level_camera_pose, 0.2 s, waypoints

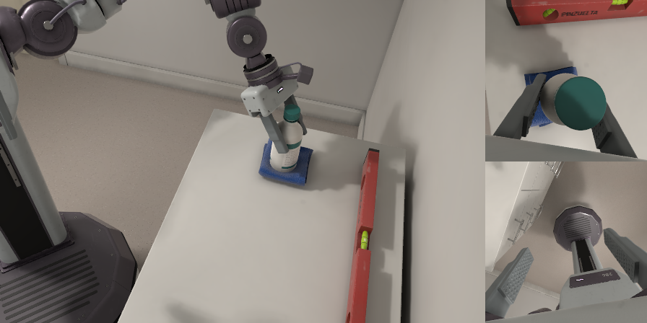R -329 432 397, 0 100 0, -86 0 -51, 104. L 131 652 632, 45 82 -35, -61 -1 -79, 55. Camera 742, 4 75 66, 100 -5 0
R418608349500600500414500449104 L533663408545582465439499421055

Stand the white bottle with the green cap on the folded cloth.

L533663408545582465439499421045
